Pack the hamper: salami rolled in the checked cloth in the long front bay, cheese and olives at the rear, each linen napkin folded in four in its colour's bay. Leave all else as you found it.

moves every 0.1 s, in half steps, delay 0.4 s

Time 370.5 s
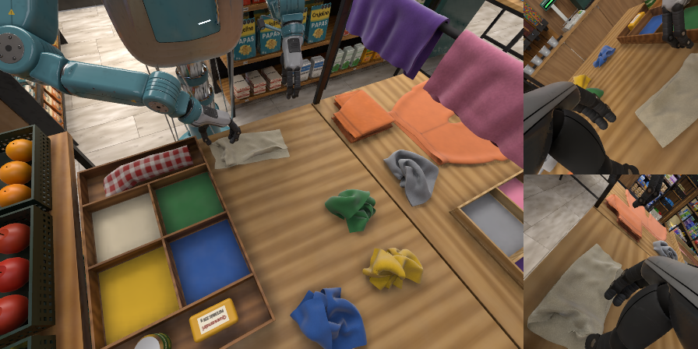C557 R475640364500600500596500527047t515517624i521578625m504580625e383580366 L525622405502600491481509598062t515492624i521415626m504415626e520602501

R496536505t500497500i500502500m500499500
R496526500
R496516500
hold
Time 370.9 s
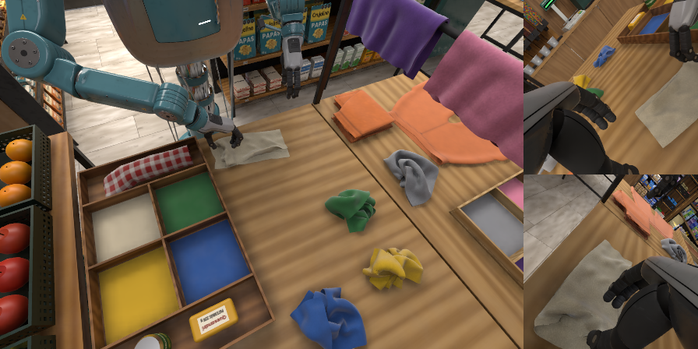C557 R475648366499600501596501527036t516523623i521572625m504576625e385584368 L525622405502600491481509598062t515492624i521415626m504415626e520602501

R500502500
hold
hold
hold
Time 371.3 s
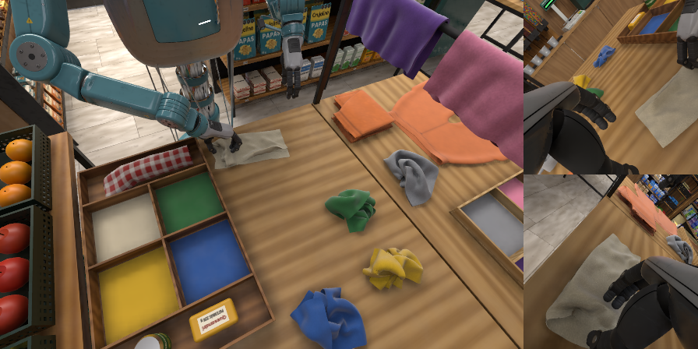C557 R474653367499600500596501527043t515518624i521576625m504576625e385585370 L525622405502600491481509598062t515492624i521415626m504415626e520602501

R499502498
R499504498
R500504500
hold
R500504500
hold
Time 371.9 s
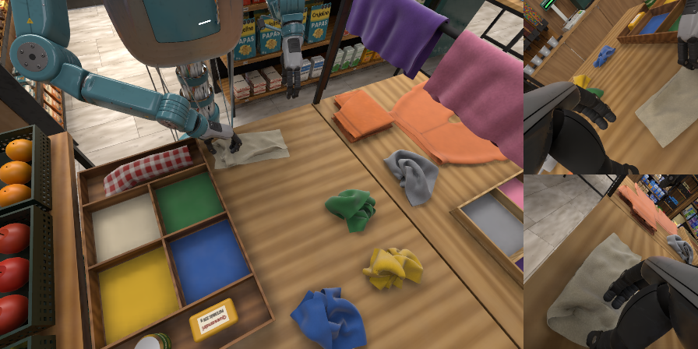C557 R474654366499600500596501527043t515518624i521576625m504576625e385585370 L525622405502600491481509598062t515492624i521415626m504415626e520602501

R501502502
R501502502
R500504500
R500504500
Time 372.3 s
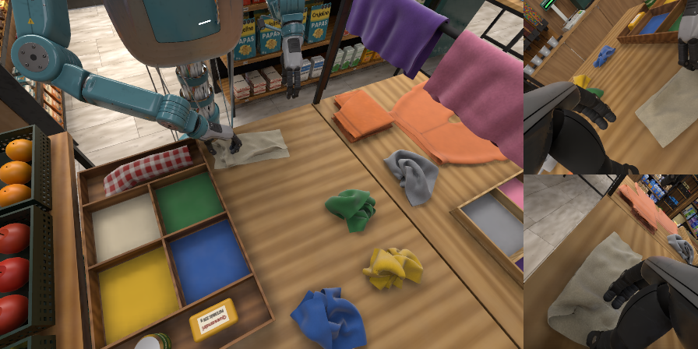C557 R474655366499600500596501527043t515518624i521576625m504576625e385585370 L525622405502600491481509598062t515492624i521415626m504415626e520602501

hold
R500502500
hold
hold
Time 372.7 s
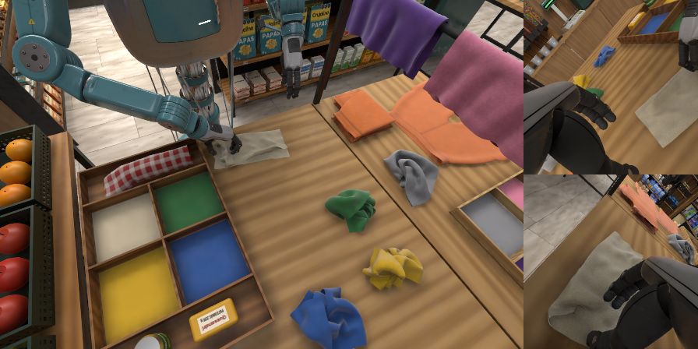C557 R474655367499600500596501527043t515518624i521576625m504576625e385586370 L525622405502600491481509598062t515492624i521415626m504415626e520602501

hold
Rt500504500i500496500m500496500
hold
Ri500496500m500496500
Rt500503500i500496500m500496500
Ri500496500m500496500
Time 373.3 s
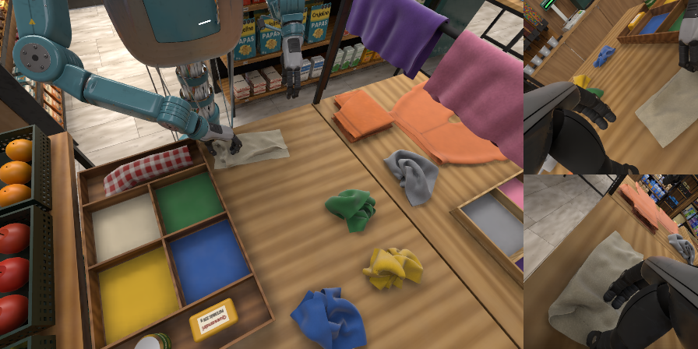C557 R474655367499600500596501527043t515518624i521576625m504576625e386586370 L525622405502600491481509598062t515492624i521415626m504415626e520602501

Rt500503500i500496500m500496500
Rt500503500i500496500m500496500
Rt500503500i500496500m500496500
Rt499503500i500496500m500496500
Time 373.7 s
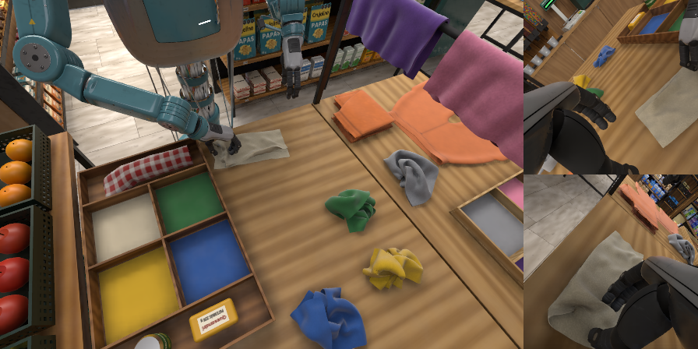C557 R474655367499600500596501527033t516522624i521570625m504570625e386586370 L525622405502600491481509598062t515492624i521415626m504415626e520602501

Rt499503500i500496500m500496500
Rt500503500i500496500m500496500
Rt500504500i500496500m500496500
Rt500504500i500496500m500496500
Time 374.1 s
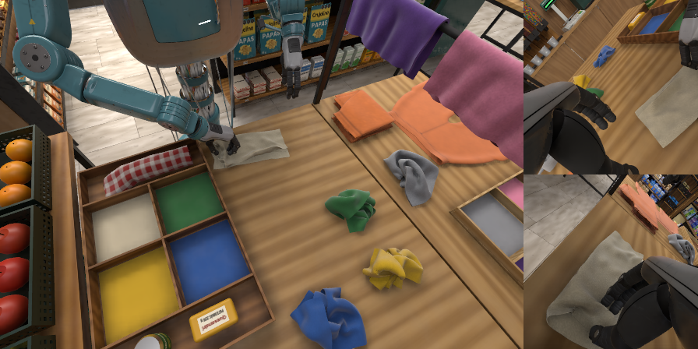C557 R474655367499600500596501527025t516526624i521565625m504565625e386586370 L525622405502600491481509598062t515492624i521415626m504415626e520602501

Rt500504500i500496500m500496500
Rt500504500i500495500m500495500
R500502500t500504500i500495500m500495500
R500504500t500504500i500495500m500495500
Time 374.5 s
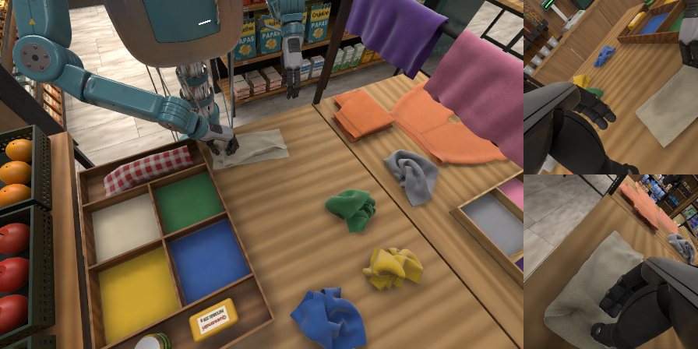C557 R474655367499600500596501527016t515530624i521560625m504560625e386586370 L525622405502600491481509598062t515492624i521415626m504415626e520602501

R498504501t500504500i500495500m500495500
R498504501t500504500i500495499m500495500
R500504500t500504500i500494499m500495500
Rt500505500m500495500
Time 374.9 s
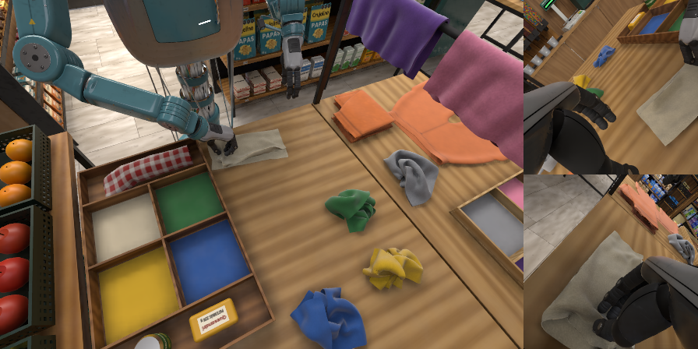C557 R474656366499600500596501527005t515534624i521555626m504554625e386586370 L525622405502600491481509598062t515492624i521415626m504415626e520602501

R500502500t500506500
R500504500t500506499m500497499
Rt501511496i499493497m500495497
R497506499t501515495i499490496m500494497
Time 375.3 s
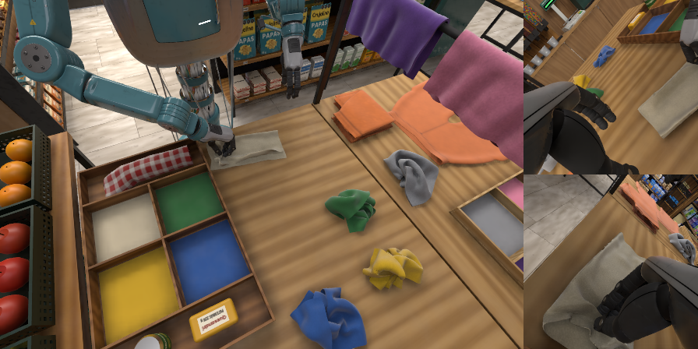C557 R474656367499600500596500527000t515536625i521550626m504550626e386586371 L525622405502600491481509598062t515492624i521415626m504415626e520602501

hold
hold
Ri498492497
R501506502
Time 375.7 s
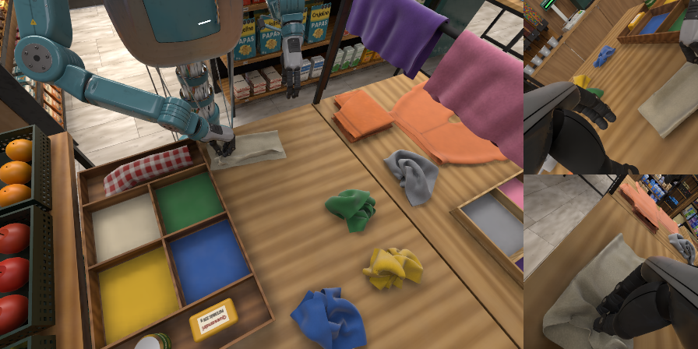C557 R474656367499600500596500527000t515537625i521549625m504548626e386586371 L525622405502600491481509598062t515492624i521415626m504415626e520602501

hold
Ri499492497
R498504501
hold
hold
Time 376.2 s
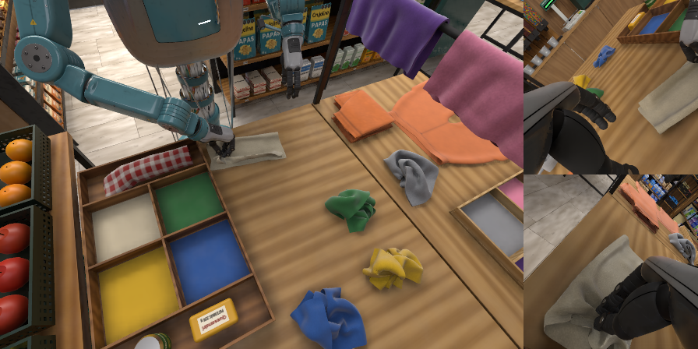C557 R475656367499600500596501527000t515537625i521549625m504546625e386586371 L525622405502600491481509598062t515492624i521415626m504415626e520602501

hold
R500506500
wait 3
Rt501517494i499490496
R498504501t502523491i498486494m501494496
Rt502525490i497485493m501493496
hold
R500502500
hold
hold
R498504501
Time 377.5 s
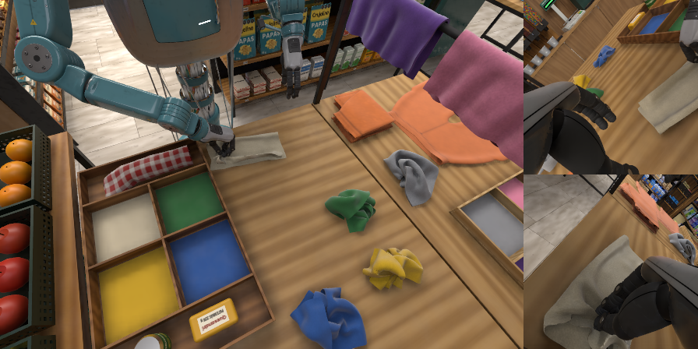C557 R474656366499600500596501527000t516538625i522548625m504546625e386586371 L525622405502600491481509598062t515492624i521415626m504415626e520602501

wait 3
R501496502
R501490502
R504484500499500498500
R505478502
R508474503
R510474502
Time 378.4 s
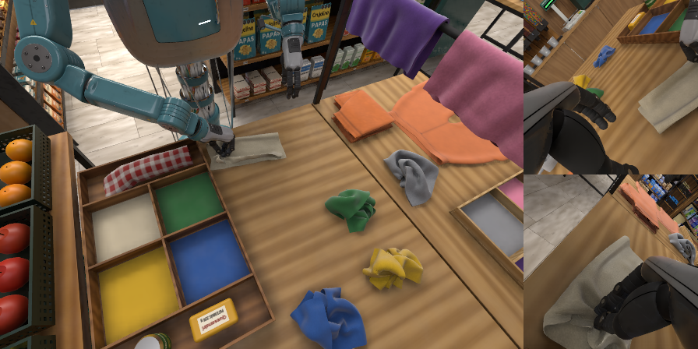C557 R474656367499600500596501527000t516538625i523548625m504545625e386586370 L525622405502600491481509598062t515492624i521415626m504415626e520602501

R513476502
R513478504
R513482504
R511488503
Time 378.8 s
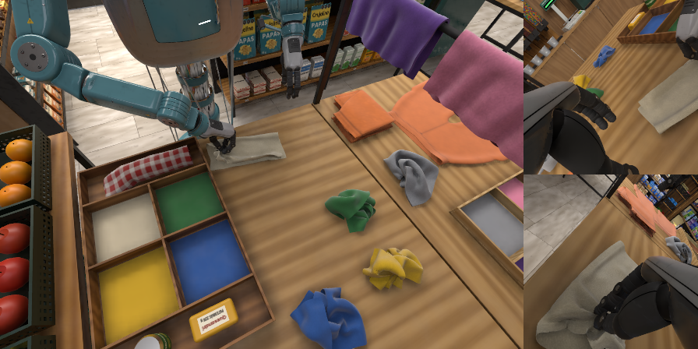C557 R476651367500600500596500527000t516538625i523548625m504545625e385585369 L525622405502600491481509598062t515492624i521415626m504415626e520602501

R505494502
R502498499
hold
hold
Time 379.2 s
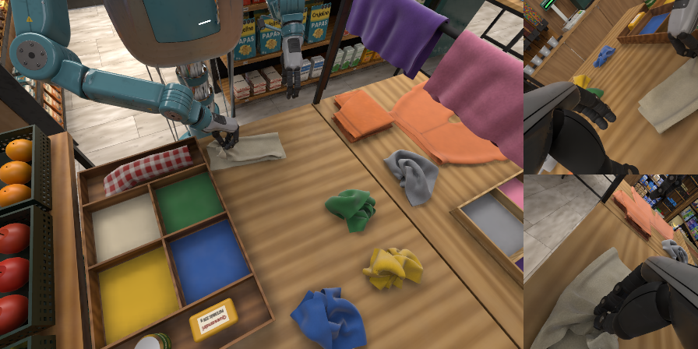C557 R479647368500600500596500527000t516538625i523548625m504545625e387584369 L525622405502600491481509598062t515492624i521415626m504415626e520602501

hold
R498506501499500498500
R498514501501500497500
R496522500502502495500
R494526501503502492500
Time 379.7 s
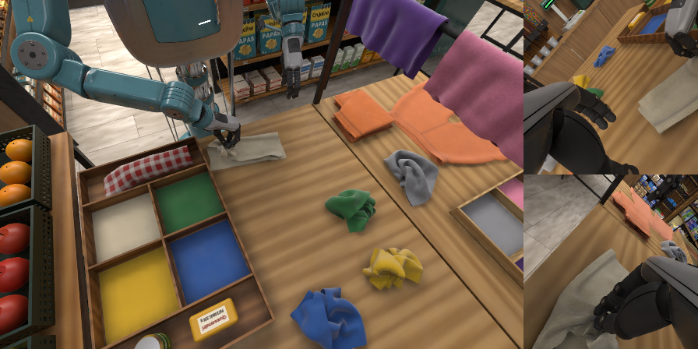C557 R479646368500600500596500527000t516538625i523548625m504545625e387583368 L525622405502600491481509598062t515492624i521415626m504415626e520602501

R492528502503502492500
R496526500501502493500
R496522500502502495500
R498516501502500495500
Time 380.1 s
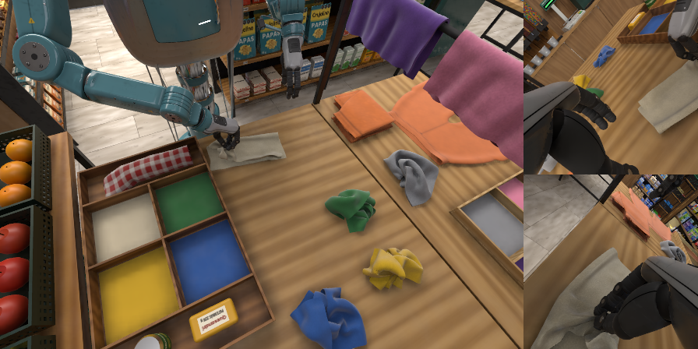C557 R478651368504600501596496527000t516538625i523548625m504545625e386586370 L525622405502600491481509598062t515492624i521415626m504415626e520602501

R498508501501500497500
R500502500
hold
hold
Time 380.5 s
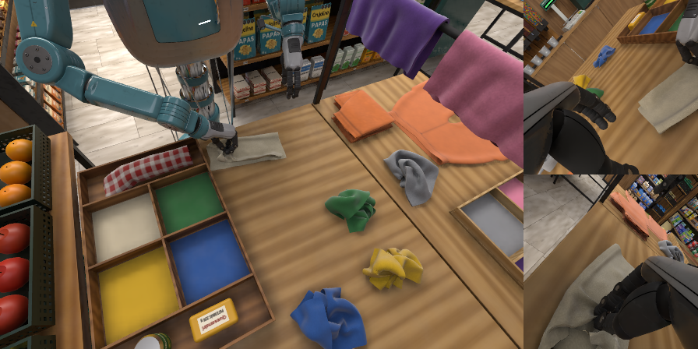C557 R478655368508600502596492526000t516538625i523548625m504545625e385587372 L525622405502600491481509598062t515492624i521415626m504415626e520602501

R500498500t501520492i496489495m501498498
R497496499t500504497i498503500m500512501
R495494498t500485499i500523502m500530503
R495494498t500477500i500524501m500531502
R495494498t500478501i499519500m500520499
R493494499t500488500i499511498m500507498
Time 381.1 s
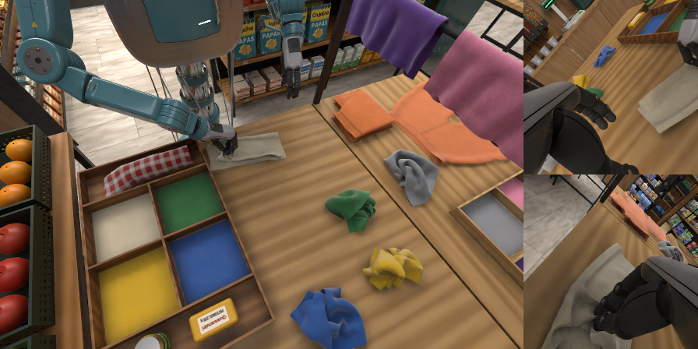C557 R478655368509600502596491526000t515539625i521549625m504546625e384588372 L525622405502600491481509598062t515492624i521415626m504415626e520602501

R493492499t500496500
R495492498
R494494497i500501500
R492494497
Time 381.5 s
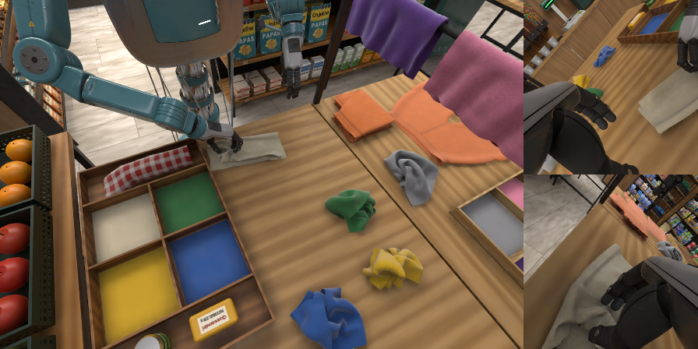C557 R476654368509600502596491526042t515518624i521573626m504577626e382587372 L525622405502600491481509598062t515492624i521415626m504415626e520602501

R495496498
R497496499
R497498499
hold
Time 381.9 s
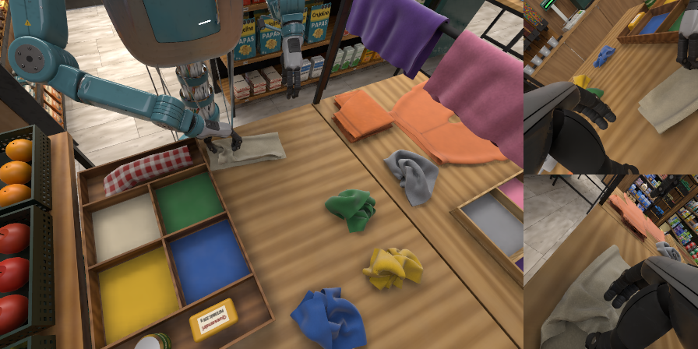C557 R475653367509600502596491526046t515516624i521577625m504577625e381587372 L525622405502600491481509598062t515492624i521415626m504415626e520602501

hold
hold
L497506495500498500500t500494500i500504500m500505500
L494514488
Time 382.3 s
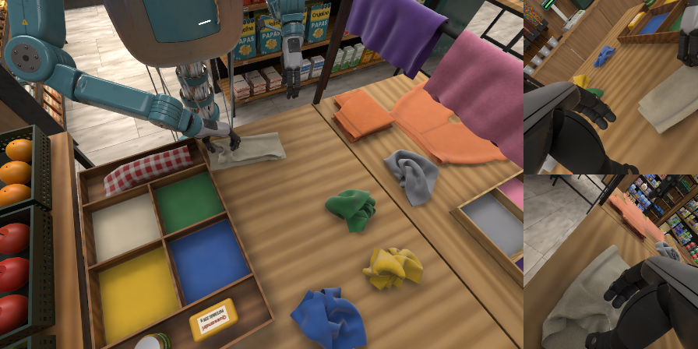C557 R474652367509600502596491526046t515516624i521577625m504577625e380586371 L525622405502600491481509598062t515492624i521415626m504415626e520602501

L489524479503496501500t500495500i500504500m500505500
L484532474503494501500t500496500i500505500m500505500
L484536474503494501500t500496500i500505500m500505500
L484536474503496501500t500496500i500505500m500505500
L485536476503496501500t500496500i500506500m500505500
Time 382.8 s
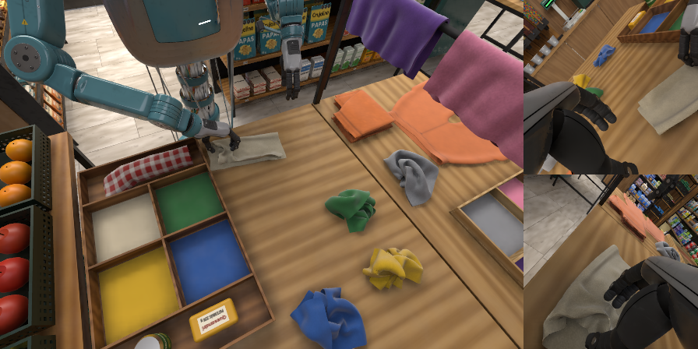C557 R474652367509600502596491526046t515516624i521577625m504577625e380586371 L524624403502600492480509598054t515487624i521418626m504419626e518604498

L487536475503494501500t500496500i500506500m500506500
L488536477502494499500t500496500i500506500m500506500
L486538478502494499500t500496500i500506500m500506500
L489540479503494501500t500496500i500506500m500506500
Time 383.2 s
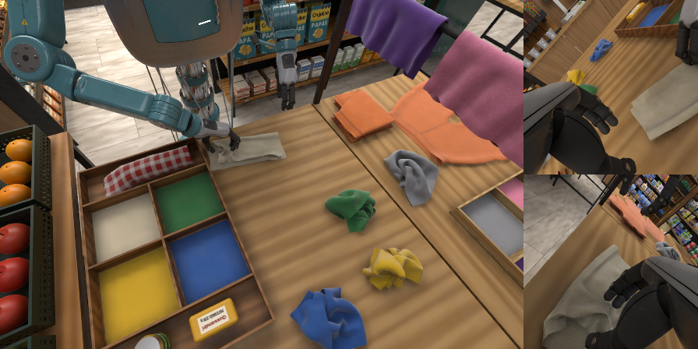C557 R474652367509600502596491526046t515516624i521577625m504577625e380586371 L521632398501600494476506597043t515483624i521424626m504425626e513606493

L489540479503494501500t500496500i500506500m500506500
L489540479503494501500t500496500i500506500m500506500
L490540480504494503500t500496500i500506500m500506500e496504479
L494540488504494503500t499496500i500507500m500506500e513500486
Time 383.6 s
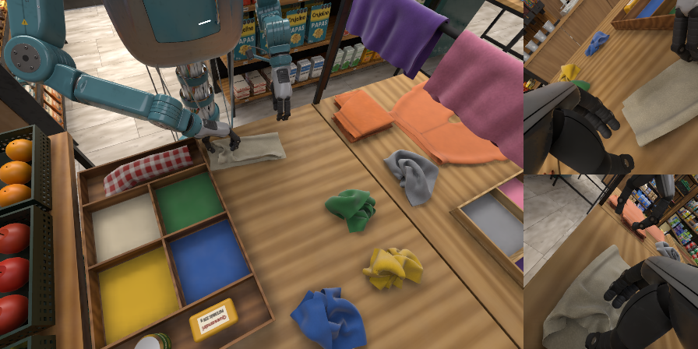C557 R474652367509600502596491526046t515516624i521577625m504577625e380586371 L518640393501600496472504596031t516478624i521432626m504432626e509608488

L499542494503496501500t499495500i500506500m500505500e510498493
L499536498t500495500e499500498
L497526499t500495500e496500502
L500514500t500495500e498500501
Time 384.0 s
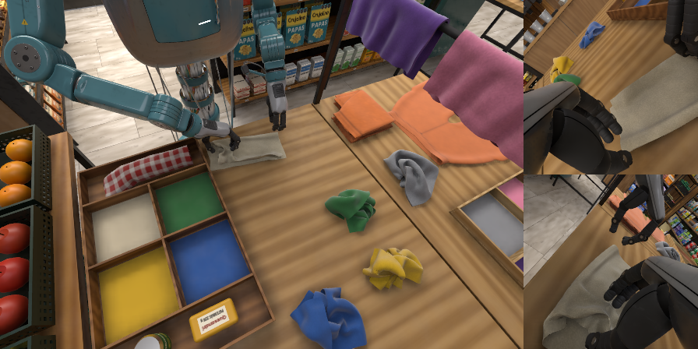C557 R474652367509600502596491526046t515516624i521577625m504577625e380587371 L516649389500600499467501595019t516474624i521439626m505440626e508609484

Lt500495500
Lt500499500i500502500m500501500
Lt501493498i499507498m500504499
Lt501487496i499511496m500506498
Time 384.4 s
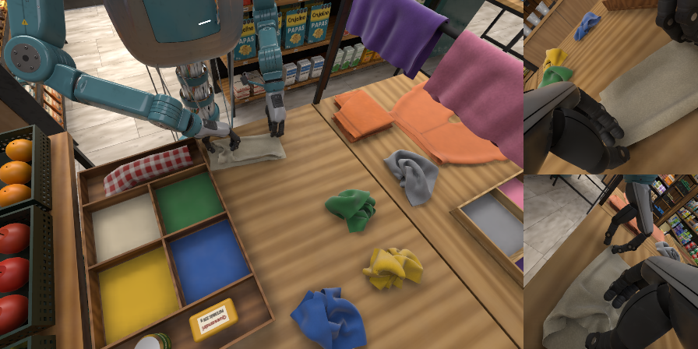C557 R474652367509600502596491526046t515516624i521577625m504577625e380586371 L515655388500600500466500594010t515469624i521444626m505444626e507609484

L500504500t501489497
L500506500t500494498i500505498
L498508501t500496499i500503499m500501500
L498508501t501500500i500501500
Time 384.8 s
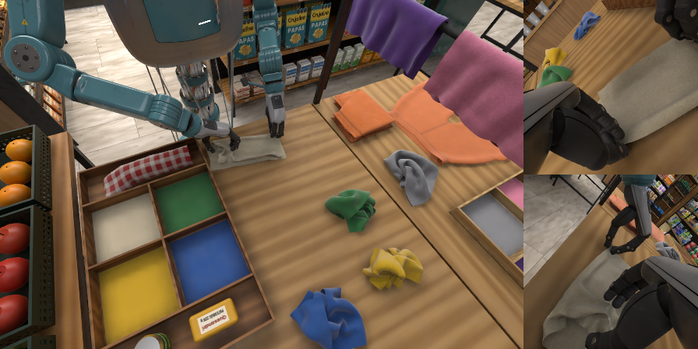C557 R474652367509600502596491526046t515516624i521577625m504577625e380586371 L516656388500600500466500594000t516462624i521449625m505446625e507609484

L500508500t500503501i500493501m500494501
Li500492501m499493501
L500500500i500491502m499492502
Lt501502501i500493502
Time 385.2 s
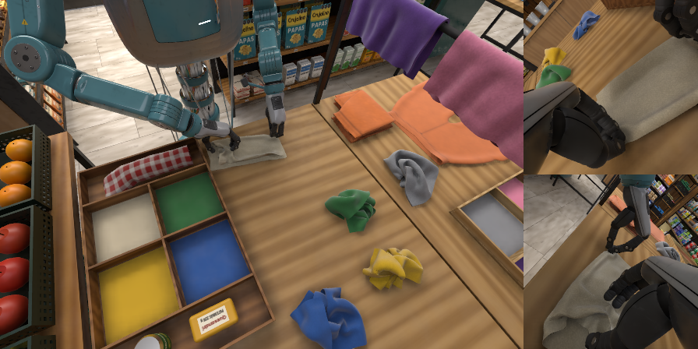C557 R474652367509600502596491526046t515516624i521577625m504577625e380586371 L516657388500600500466500594000t515460623i521451624m505450624e507609484

Li500494502m500496502
Li501496501
hold
Lt500499500m500499501
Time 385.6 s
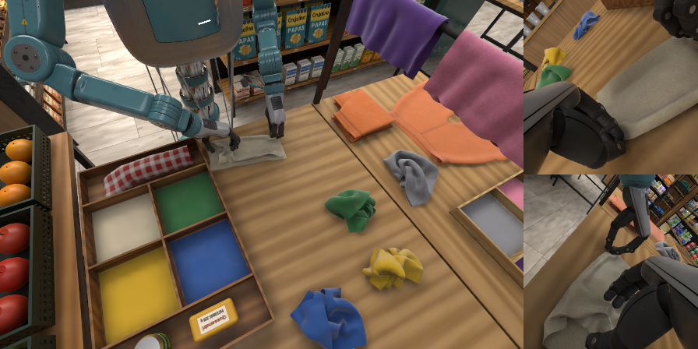C557 R474652367509600502596491526046t515516624i521577625m504577625e380586371 L515657388500600500466500594001t515461624i521445625m504445624e507609484

Li500499500
L500500500
L498492501500498500500i500500501m500500501
L496484500500496500500i500501500
L493478499500494500500i500503499m500502499e498500496
L486478498500494500500e502500495
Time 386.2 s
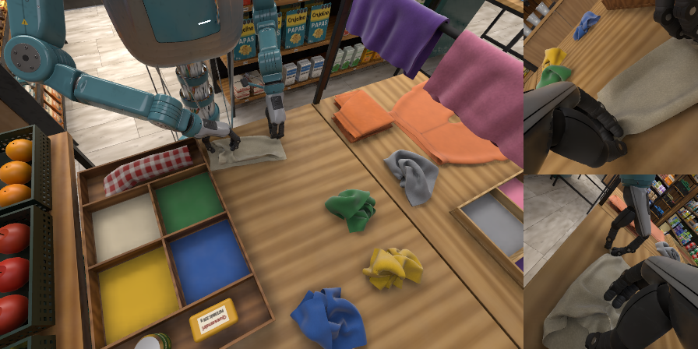C557 R474652367509600502596491526046t515516624i521577625m504577625e380586371 L515656388500600500466500594005t515462624i521441626m504442626e507609484

L476486497502494499500e503500494
L468494494500494500500e504500491
L465500493500494500500e500500491
L466504495500494500500e492502493
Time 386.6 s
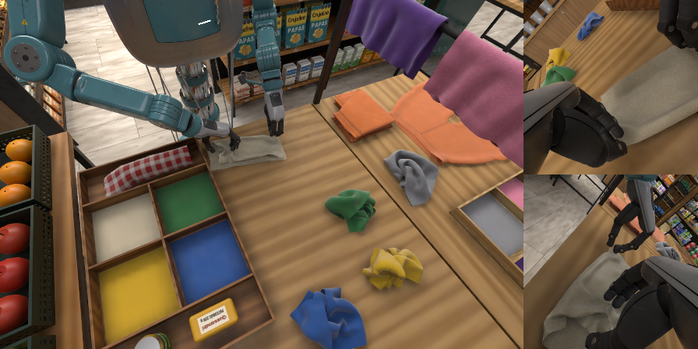C557 R474652367509600502596491526046t515516624i521577625m504577625e380586371 L514652388500600500463500593003t515462624i521444625m504444626e507609484

L476510497500496500500e495502494
L487516500e504500498
L496520500e511498499
L497520499e512498498
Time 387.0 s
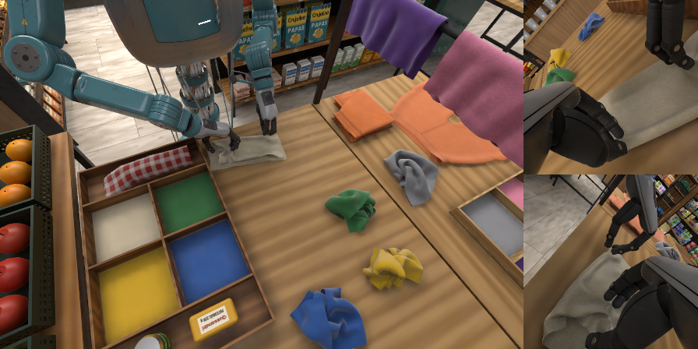C557 R474652367509600502596491526046t515516624i521577625m504577625e380586371 L507652387500600500459500591003t515462624i521444625m504444625e506609482

hold
L500504500
hold
hold
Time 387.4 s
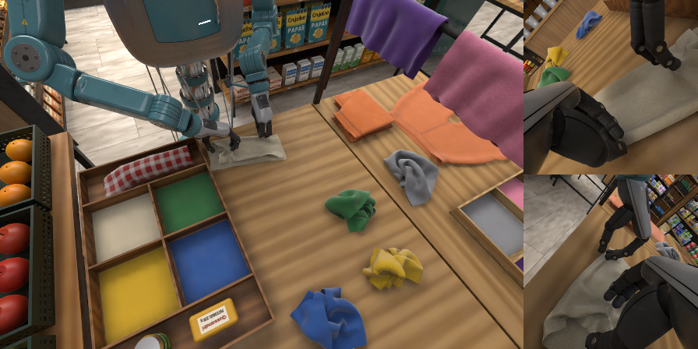C557 R474652367509600502596491526046t515516624i521577625m504577625e380586371 L505656387500600500458500591003t515462624i521444625m504444625e508609481

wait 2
L500504500
L500508500
L500508500
L501510502
Li500500501
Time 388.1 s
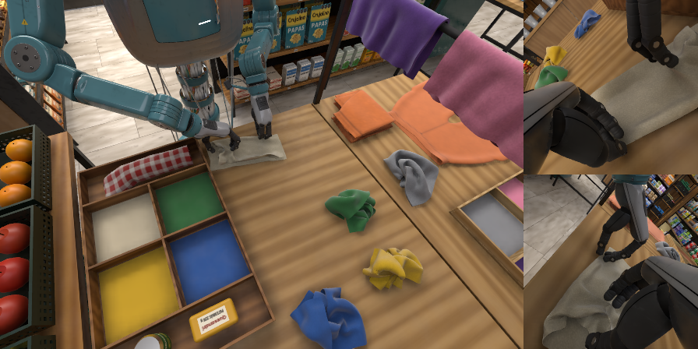C557 R474652367509600502596491526046t515516624i521577625m504577625e380586371 L505657387500600500458500591003t515462624i521444625m504444625e508609481

L501508502
hold
hold
hold
R497504499 Li500498501
